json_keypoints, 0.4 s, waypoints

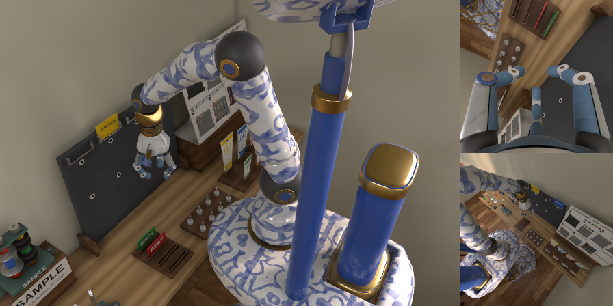R 427 31 253, 1 -1 -100, 100 -5 1, 44, tips 0 -30 146, 26 15 147, -26 15 147. Base. Camera -204 691 1088, 39 -65 -65, -86 -51 0
{"arm": {"points": [426.4, 32.1, 372.9, 395.7, 32.0, 252.6, 459.2, 29.0, 253.2], "thumb": [0.0, -29.9, 146.3], "index": [25.7, 14.9, 146.7], "middle": [-25.7, 14.9, 146.9]}, "base": [0.0, 0.0, 0.000]}

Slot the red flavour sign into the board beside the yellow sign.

{"arm": {"points": [398.3, 118.8, 254.0, 366.8, 120.1, 134.0, 430.2, 117.7, 134.1], "index": [26.1, 15.2, 146.5], "middle": [-26.3, 15.3, 146.8]}}
